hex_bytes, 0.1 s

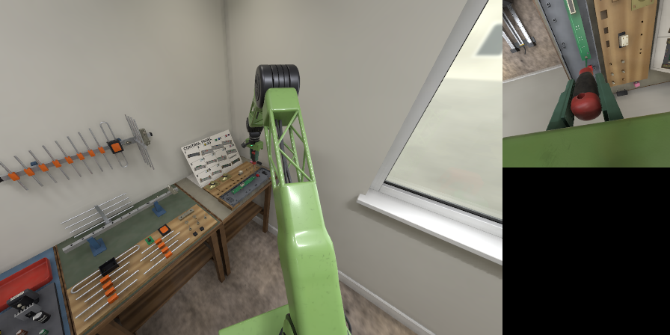R 20 589 963, 0 100 1, -75 0 66, 32. Base. Camera 760, 0 56 83, 100 0 0

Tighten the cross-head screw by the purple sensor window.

800800811800800800FF6800800800
